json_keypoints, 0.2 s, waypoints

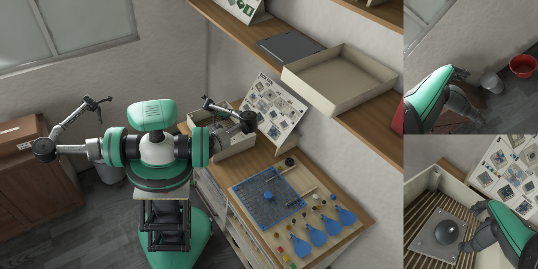R 511 -326 917, 2 1 -100, 43 -90 0, 77, tips 15 2 125, 24 94 126, 6 93 125, -10 40 66, -21 39 59. L 366 405 1095, 0 0 -100, -91 -42 0, 96, tips 15 12 123, 21 -106 124, 4 -106 125, -13 -107 122, -28 -104 102. Base. Camera -839 -221 2271, 67 1 -74, 1 -100 -1
{"right": {"points": [508.5, -326.6, 1037.0, 490.6, -282.0, 916.8, 532.1, -369.3, 917.1], "thumb": [15.4, 1.9, 124.8], "index": [24.0, 93.7, 125.7], "middle": [5.9, 93.4, 125.4], "ring": [-10.2, 40.0, 65.8], "little": [-21.0, 39.1, 59.3]}, "left": {"points": [365.5, 405.0, 1215.1, 313.1, 380.6, 1094.9, 418.2, 429.8, 1095.2], "thumb": [15.1, 12.0, 123.1], "index": [21.1, -105.7, 124.2], "middle": [4.0, -106.2, 125.3], "ring": [-12.5, -106.9, 121.5], "little": [-28.1, -104.4, 102.2]}, "base": [0.0, 0.0, 0.000]}

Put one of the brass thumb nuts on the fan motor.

{"right": {"points": [471.8, -361.2, 1058.4, 458.0, -320.0, 938.5, 489.1, -400.5, 938.4], "thumb": [15.4, 7.0, 124.9], "index": [23.5, 91.2, 125.7], "middle": [5.9, 90.8, 124.9], "ring": [-9.8, 40.6, 64.3], "little": [-20.9, 39.1, 58.4]}, "left": {"points": [364.9, 404.5, 1215.7, 312.7, 380.1, 1095.5, 417.7, 429.4, 1095.9]}, "base": [0.0, 0.1, 0.000]}
